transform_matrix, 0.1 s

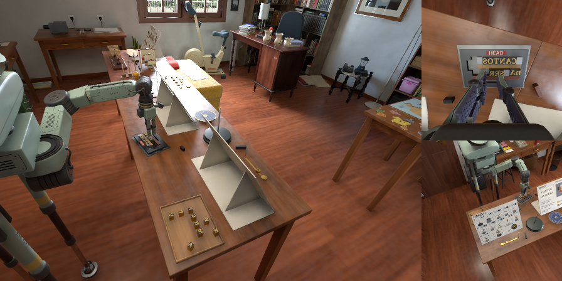R 605 281 84, 0 1 -100, -24 97 1, 21. Base. Camera 457 -680 746, 37 71 -60, 90 -42 6
matrix: -0.971 -0.240 -0.001 0.605 -0.240 0.971 0.007 0.281 -0.001 0.007 -1.000 0.084; gripper: 0.021
base: 0.000 0.000 0.000

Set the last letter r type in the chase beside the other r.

matrix: -0.960 -0.279 -0.002 0.608 -0.279 0.960 0.008 0.264 -0.001 0.008 -1.000 0.105; gripper: 0.023
